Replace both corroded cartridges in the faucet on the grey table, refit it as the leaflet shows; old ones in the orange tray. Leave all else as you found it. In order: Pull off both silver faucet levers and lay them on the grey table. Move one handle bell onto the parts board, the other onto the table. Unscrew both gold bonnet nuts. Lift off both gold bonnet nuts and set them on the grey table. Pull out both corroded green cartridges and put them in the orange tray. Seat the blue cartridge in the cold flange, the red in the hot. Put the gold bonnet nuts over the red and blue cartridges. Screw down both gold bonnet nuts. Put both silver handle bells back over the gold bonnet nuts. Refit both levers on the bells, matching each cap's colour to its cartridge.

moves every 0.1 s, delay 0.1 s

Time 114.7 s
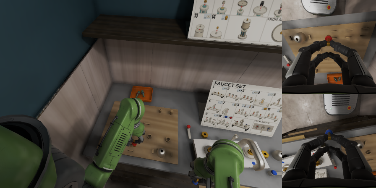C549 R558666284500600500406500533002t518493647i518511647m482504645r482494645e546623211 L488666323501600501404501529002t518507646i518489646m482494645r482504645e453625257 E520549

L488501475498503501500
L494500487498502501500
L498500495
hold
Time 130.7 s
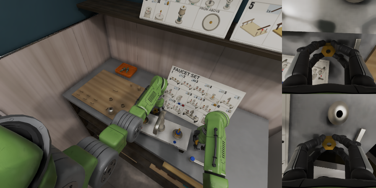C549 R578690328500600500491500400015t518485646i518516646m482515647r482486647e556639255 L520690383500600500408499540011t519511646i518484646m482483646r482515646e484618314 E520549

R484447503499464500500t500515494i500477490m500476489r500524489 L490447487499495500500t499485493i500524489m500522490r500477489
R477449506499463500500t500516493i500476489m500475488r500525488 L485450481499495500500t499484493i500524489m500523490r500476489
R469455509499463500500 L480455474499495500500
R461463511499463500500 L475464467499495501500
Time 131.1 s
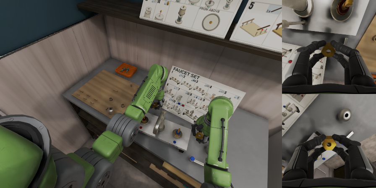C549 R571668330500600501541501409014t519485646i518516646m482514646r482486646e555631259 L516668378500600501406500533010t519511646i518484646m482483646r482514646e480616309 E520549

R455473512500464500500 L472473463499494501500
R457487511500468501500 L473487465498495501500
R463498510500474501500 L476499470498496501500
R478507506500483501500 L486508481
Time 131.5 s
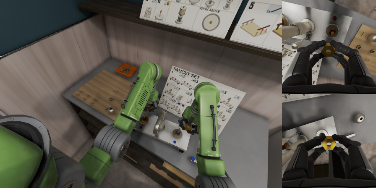C549 R552657336500600500584500445014t519485646i518515646m482514646r482486646e549623265 L505657362501600501403500525009t519510646i518485646m482483646r482514646e471617294 E520549

R491510503500492500500 L495511492
R499507500500497500500 L499508497
L500503498
R500499498501500501500
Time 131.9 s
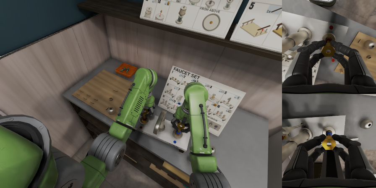C549 R548660337501600499590499456014t519485646i518515646m482514646r482486646e548625265 L502660359500600500403500524009t519510646i518485646m482483646r482514646e470619291 E520549

hold
hold
L499499499500499500500
hold
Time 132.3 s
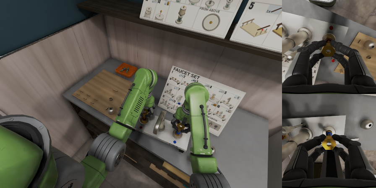C549 R548660337500600500590500456014t519485646i518515646m482514646r482486646e548625265 L502660359500600500403500524009t519510646i518485646m482483646r482514646e470619291 E520549

R501500499t499515493i501476489m501476489r501525488
R501500499
R501499499
Ri501476488m501476488r501525488
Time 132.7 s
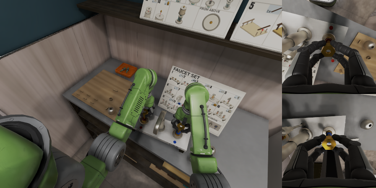C549 R548660337500600500590500456014t519485646i518515646m482514646r482486646e548625265 L502660359500600500403500523009t519510646i518485646m482483646r482514646e470619291 E520549

hold
Ri501476488m501476488r501525488
R500504499i501477489m501476489r501525488 L500504499
R499512498i501477489m501476489r501525488 L499512498
R499518498i501477489m501476489r501525488 L499518498
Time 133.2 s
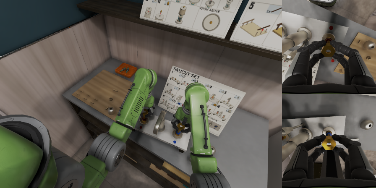C549 R548661337500600500590500456014t519485646i518515646m482514646r482486646e549626265 L502661359500600500403500523009t519510646i518485646m482483646r482514646e470619291 E520549

R499520499i501477489m501476489r501525488 L499521498
R500519499i501477489m501476489r501525488 L500520499
R500516499i501477489m501476489r501525488 L500517499i501524489m501523490r501477489
R500510499i502477489m502476489r502525488 L500511499
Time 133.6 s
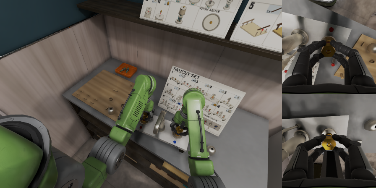C549 R548671337500600500590500456014t519485646i518515646m482514646r482486646e549635265 L501671358499600500403500523009t519510646i518485646m482483646r482514646e469625290 E520549

R500504498i502477489m502476489r502525488
Ri502477489m502476489r502525488
Ri502477489m502476489r502525488
Ri502477489m502476489r502525488
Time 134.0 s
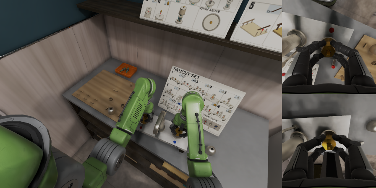C549 R548673337500600500590500456014t519485646i518515646m482514646r482486646e548636264 L501673358500600500403500523009t519510646i518485646m482483646r482515646e469626290 E520549

R500501500t499514494i502479490m502478490r502523489 L500501499t498487494i501521491m501520492r501479491
R500505500t499513495i502480491m502480491r502521491 L500505499t498488494i501519491m501519492r501481491
R500507499t499512495i502481492m502481492r502520491 L500507499t499489495i501518492m501518493r501482492
R499505499i502482492m502482492r502519491 L500505499i501517493m501517494r501483493
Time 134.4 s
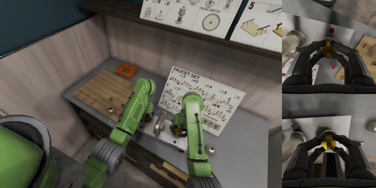C549 R548674337500600500590500456014t519485646i518515646m482514646r482486647e549637265 L501674358500600500403500523009t519510646i518485646m482483646r482515646e469626290 E520549

R500502499500505499500t499511496i502483493m502483493r502519492 L500502499500505500500t499490495i501517493m501516494r501483493
R500501498500515500500i502483493m502483493r502518493 L499501499500513500500i501517493m501516494r501484493
R500501498500529500500i502484493m502483493r502518493 L500501499500526500500i501516493m501516494r501484493
R500501498500545500500i502484493m502483493r502518492e500499499 L500501499500540500500i501516494m501516494r501484494e499491499
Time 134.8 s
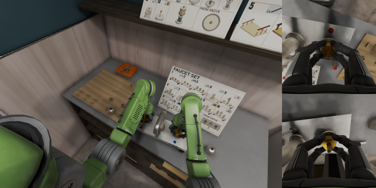C549 R548675338500600500585500447015t518485646i518515646m482514646r482486647e549639265 L502675359500600500405500532009t519510646i518485646m482483646r482515646e469627290 E520549

R500501499500555500500i502484493m502484493r502518492 L500501499500548500500i501516494m501515494r501484494
R500501499500558500500i502484493m502484493r502518492 L500501499500551500500i501515494m501515494r501484494
R500501498500559500500i502484493m502483493r502517492 L501501498500552500500t498491496i501515494m501515495r501484494
R500501498500559500500i502484493m502483493r502517493 L501501498500552500500i501515494m501515495r501484494
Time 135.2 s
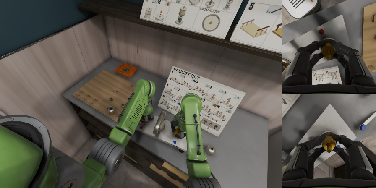C549 R548676338500600500516500401015t518485646i518515646m482514646r482486646e549637264 L502676359500600500453500588009t519510646i518485646m482483646r482515646e469623289 E520549

R500501498500559500500i502485494m502484494r502517493 L501501498500552500500i501515494m501515495r501484494
R500501498500559500500i502485493m502484493r502517493e500497500 L501501497500552500500i502515494m502515495r502484494
R500501498500559500500i502485494m502484494r502517493 L501501497500551500500i502515494m502515494r502484494
R500501498500559501500i502485494m502484494r502517493 L501501497500551501500i502514494m502514494r502483493
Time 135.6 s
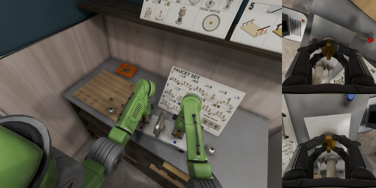C549 R548676337501600501435501424015t518485646i518515646m482514646r482485646e548635263 L502676359500600501527499596010t519511646i518486646m482483646r482516646e469620289 E520549

R500501497500559501500i502485494m502484494r502517493 L501501497500552501500i502514494m502514494r502483493
R500501497500559500500i502485494m502484493r502517493 L501501496499552500500i502514494m502514494r502483493
R500501497499559500500i502485494m502483493r502517493 L501501496499552500500i502514494m502514494r502484493
R500501497500559501500i502485494m502483493r502517493e500495500 L500501496500552500500i502514494m502514494r502484493
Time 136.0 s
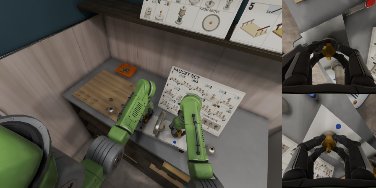C549 R548676337501600500400501501015t518485646i518515646m482514646r482485646e548632262 L502676359500600500586500551010t519511646i518485646m482483646r482516646e469617289 E520549

R500501497500546501500i502485494m502484493r502517493 L500501496500540500500i502514495m502514495r502484494
R499501497500523500500i502485494m502484493r502517493 L500501496500520500500i502514495m502514495r502484494
Ri502485493m502483493r502517493 Li502514495m502514495r502483494
Ri502485493m502483493r502517493 Li502515494m502514495r502484494
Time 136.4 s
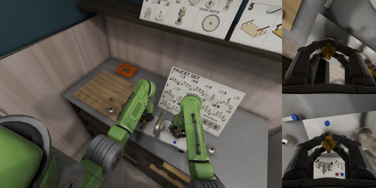C549 R548676337500600500414500550015t518485646i518515646m482515646r482486646e548631262 L502676359500600501600500507010t519511646i518485646m482483646r482516646e468616288 E520549

Ri502485494m502483493r502517493 Li502515494m502514495r502484494
Rt500505498i501492497m501491497r501509497 Lt499495498i501508497m501507498r501492497
Rt500499500i500500501m500499500r500501500 L499501496499499501500t500499500i500500501m500501500r500499500
Ri500501500m500501500r500499500 Lt500501500i500499500m500499500r500501500
Rt500499500i500501500m500501500r500499500 Lt500501500i500498500m500498500r500501500
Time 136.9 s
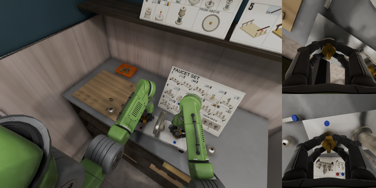C549 R548676337500600500414500551017t518483647i518517646m482516647r482484647e548631262 L502676359500600500600500507012t519512646i518484647m482483646r482517647e469616288 E520549

Rt500498500i500502500m500502500r500498500 Lt500502499i500499499m500498499r500502499
Rt500497500i500503500m500502500r500498500 Li500498500m500497500r500502500
R500499499500494500500t500493500i500507500m500508499r500492499 L500500498500494500500t499510499i500492499m500492500r500508500
R500499499500486500500m500508499r500491499 L500499499500485500500t499511500i500492500m500493501r500506501
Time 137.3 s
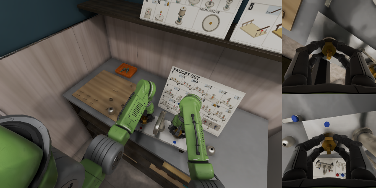C549 R548677337500600500412500548025t518479647i518520646m482520647r482480647e548631262 L502677359500600500599500510022t519518646i518480646m482478646r482521646e469616289 E520549

R500499499500472500500i500504500m500505500r500494500 L500499499500472500500t499510500i500495500m500497501r500504500
R500500499500456500500r500499500 L500499499500456500500t500502500i500499500
R500499500500447500500 L500499499501445500500
R500499500500444500500 L500499499501442500500t500498501e500505501
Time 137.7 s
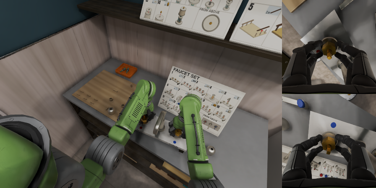C549 R548677337500600500400500492033t518476647i518524646m482525647r482475646e548633262 L502677359500600500577500564035t519526646i518475646m482475647r482524646e469619289 E520549

R500499499500443500500m500499500 L500499499500442500500
R500499499500442500500 L499499499500441500500
R500498499500443500500 L500498500500441500500
R500499499500443500500 L500500499500442500500
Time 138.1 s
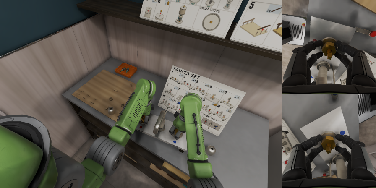C549 R548675337500600500432500426033t518476647i518524646m482525647r482475646e548634263 L502675359500600500511500599033t519525647i518475646m482475647r482524646e469620289 E520549

R500499499500443500500 L500499499500442500500
R500500499500443500500 L500500499500442500500
R500499499500443500500 L500499499500441500500
R500499499500443500500 L500499499500442500500
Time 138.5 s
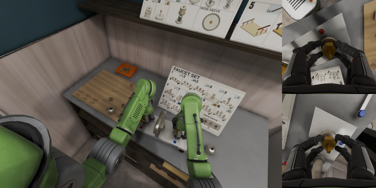C549 R548675337500600500521500402033t518476647i518524646m482524647r482475646e548637264 L502675359500600500424500565033t519525647i518475646m482475647r482524646e469625290 E520549

R500499499501443500500e500501502 L500499499500442500500e501505502
R500499499500443500500 L500499499500442500500
R500499498500455500500 L500499498500454500500
R500499499500478500500 L500499499501477500500
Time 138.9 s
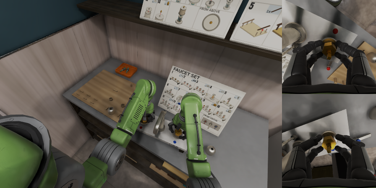C549 R548675337500600500580500441033t518476647i518524646m482524647r482475646e548638264 L502676359500600500400500497033t519525647i518475646m482475647r482524646e469627290 E520549

R500500499
hold
Re500506501
hold
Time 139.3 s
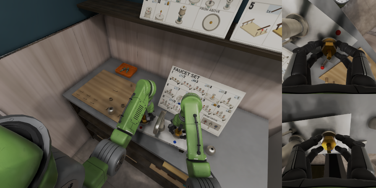C549 R548676337500600500586500449033t518476647i518524646m482524647r482475646e548639265 L502675359500600500401500486033t519525647i518475646m482475647r482524646e469628290 E520549

hold
hold
Rt500505500i500495500m500495500r500505500 L500500499500501500500t500494500i500504500m500505500r500495500
R500499499500501500500 L499500499500502500500
R500499499500502500500t500505500m500495500 L499499499t500494500i500504501m500505500
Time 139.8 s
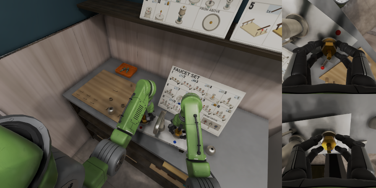C549 R548676337500600500586500449028t518478647i518522646m482522647r482478646e548639265 L502676359500600500401500487028t519521647i518477646m482478647r482522646e469628290 E520549

Rt500505500i500495500m500495500r500505500 L500499499500501500500t500494500i500504500m500505500r500495500
Rt500505500i500495500m500495500 Lt500494500i500505500m500505500
Rt500501500i500495500m500495500r500505500 Lt500494500i500505500m500505500r500495500
Rt500499500i500499500m500494500r500505500 Lt500500499i500505500m500501500r500495500
